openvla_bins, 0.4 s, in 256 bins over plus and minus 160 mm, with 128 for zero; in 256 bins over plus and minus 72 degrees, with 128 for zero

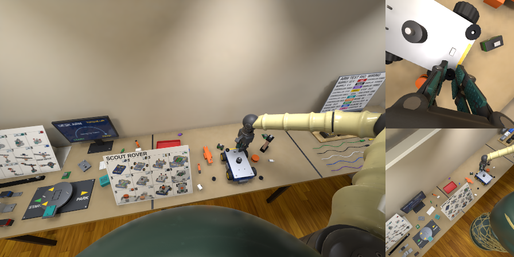R 313 122 988, 0 68 74, -32 -70 64, 21. Base. Camera 1674, 0 -67 -74

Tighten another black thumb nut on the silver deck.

128 128 128 128 132 132 25 128 128 128
